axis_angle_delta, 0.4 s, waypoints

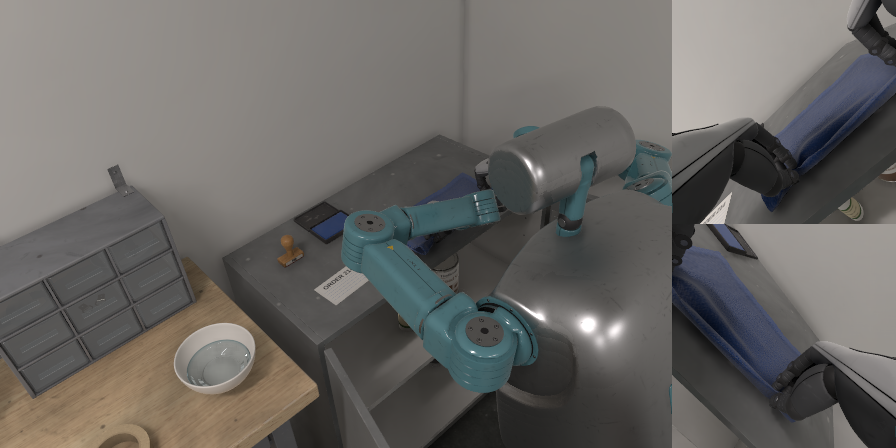R 543 -300 825, 1 -14 -99, 100 2 1, 3, tips 15 37 124, 22 54 126, 4 55 125. L 538 -81 825, 24 0 -97, -97 -1 -24, 3, tips 16 -37 124, 22 -53 126, 4 -56 124. Camera -230 709 1735, 66 -44 -61, -63 -77 -12

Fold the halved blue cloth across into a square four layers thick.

right position: 0.3 0.0 2.9; rotation: 0.04 0.04 1.00 5.7; gripper: 4.9; thumb: 0.0 -2.2 0.1; index: -0.1 2.4 -0.1; middle: 0.0 2.3 0.1
left position: 0.0 0.0 2.9; rotation: 0.02 0.14 -0.99 5.7; gripper: 4.9; thumb: -0.1 2.1 0.0; index: -0.1 -2.5 -0.1; middle: 0.0 -2.3 0.1
